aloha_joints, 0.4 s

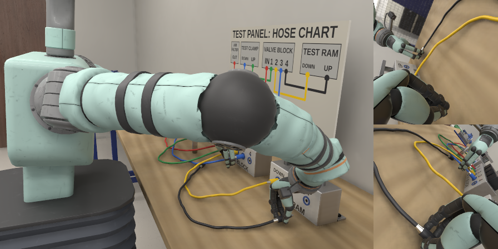R joints 81 76 -97 91 155 -54 -72, 483 -280 20, 6 1 -100, 3 100 1, 8, tips 12 26 105, 21 47 106, 3 46 104. L joints 63 34 -56 104 80 -71 0, 475 -28 48, 32 1 -95, -3 100 0, 0, tips 14 -38 103, 20 -41 105, 6 -40 104. Torso joints 258. Base. Camera 83 -789 411, 31 91 -27, 95 -32 0
[1.100, 0.591, -0.972, 1.812, 1.391, -1.239, -0.003, 0.00, 0.014, -0.038, 0.103, 0.020, -0.041, 0.105, 0.006, -0.040, 0.104, 1.420, 1.333, -1.690, 1.595, 2.702, -0.946, -1.257, 0.09, 0.012, 0.026, 0.105, 0.021, 0.047, 0.106, 0.003, 0.046, 0.104, 0.258, 0.000, 0.000, 0.000]

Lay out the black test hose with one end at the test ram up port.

[1.097, 0.590, -0.973, 1.810, 1.389, -1.237, -0.006, 0.00, 0.015, -0.054, 0.095, 0.017, -0.032, 0.101, 0.005, -0.033, 0.100, 1.380, 1.297, -1.648, 1.541, 2.700, -1.012, -1.187, 0.00, 0.013, 0.048, 0.097, 0.019, 0.038, 0.102, 0.004, 0.035, 0.097, 0.259, 0.000, 0.000, 0.000]
